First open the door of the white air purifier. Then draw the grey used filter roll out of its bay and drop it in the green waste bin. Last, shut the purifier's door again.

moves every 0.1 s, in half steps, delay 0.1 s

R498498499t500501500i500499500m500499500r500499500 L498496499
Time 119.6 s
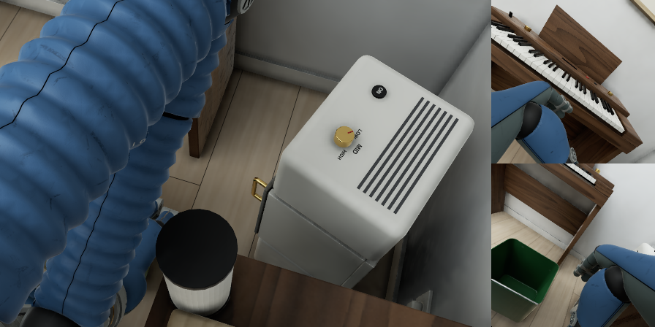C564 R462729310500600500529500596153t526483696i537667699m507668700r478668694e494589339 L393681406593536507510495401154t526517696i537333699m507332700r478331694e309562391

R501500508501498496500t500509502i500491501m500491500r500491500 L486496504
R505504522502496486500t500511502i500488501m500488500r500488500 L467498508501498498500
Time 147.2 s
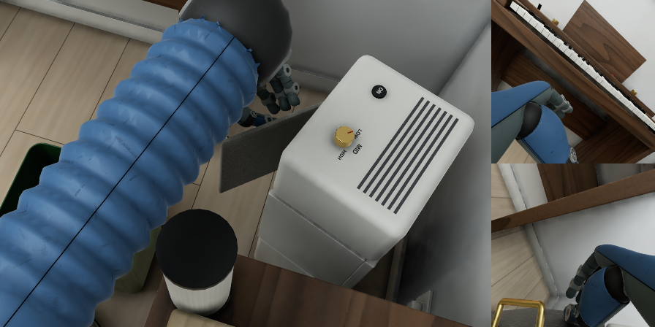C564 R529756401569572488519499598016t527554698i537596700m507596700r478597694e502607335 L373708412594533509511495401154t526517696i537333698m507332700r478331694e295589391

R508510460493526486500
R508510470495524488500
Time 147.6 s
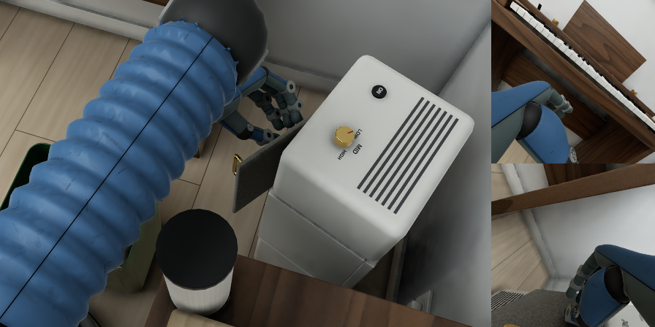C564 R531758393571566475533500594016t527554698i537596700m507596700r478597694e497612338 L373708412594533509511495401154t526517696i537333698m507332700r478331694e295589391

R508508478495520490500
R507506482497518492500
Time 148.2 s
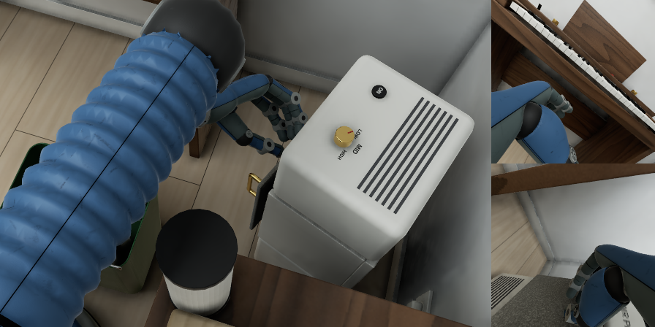C564 R532760388571559462548500588016t527554698i537596700m507596700r478597694e492619340 L373708412594533509511495401154t526517696i537333698m507332700r478331694e295588391

hold
hold
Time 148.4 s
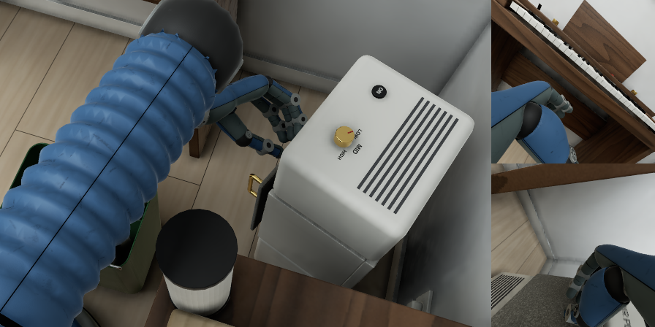C564 R532760388571559461548500588016t527554698i537596700m507596700r478597694e491620340 L373708412594533509511495401154t526517696i537333698m507332700r478331694e295589391

hold
R501496498
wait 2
R503498497
R504498495498500499500
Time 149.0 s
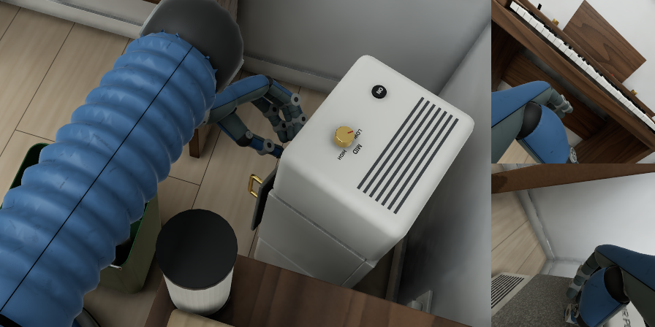C564 R533760388571559462548500588016t527554698i537596700m507596700r478597694e492619340 L373708412594533509511495401154t526517696i537333698m507332700r478331694e295589391

hold
R504496495
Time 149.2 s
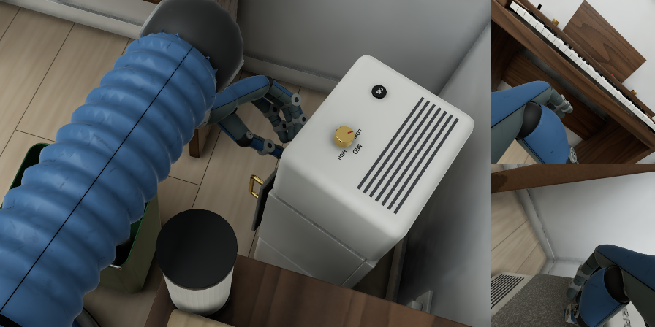C564 R533760388571559461548500588016t527554698i537596700m507596700r478597694e492619340 L373708412594533509511495401154t526517696i537333698m507332700r478331694e295589391

R504496495
R505496497
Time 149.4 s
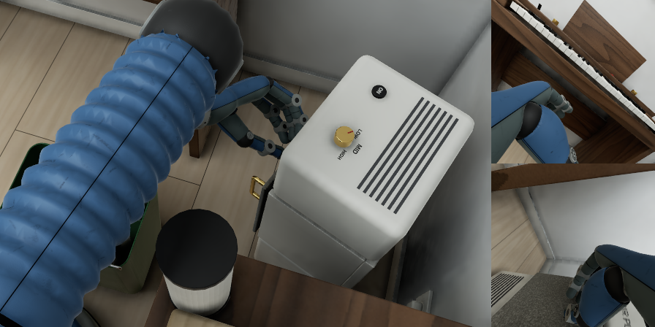C564 R533760387571558461548500588016t527554698i537596700m507596700r478597694e492620340 L373708412594533509511495401154t526517696i537333698m507332700r478331694e295589391

R507498495
R507498495
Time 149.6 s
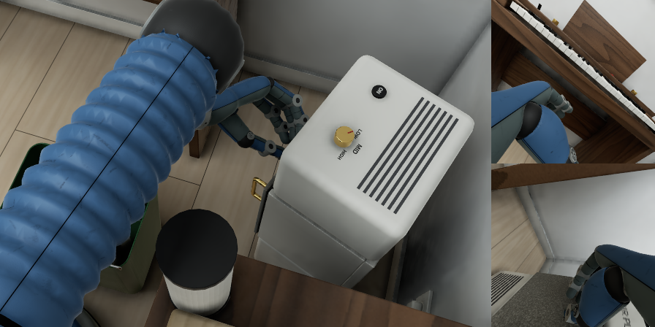C564 R534760387571558461548500588016t527554698i537596700m507596700r478597694e492619340 L373708412594533509511495401154t526517696i537333698m507332700r478331694e295589391

R505498494
R507498492
R501496498
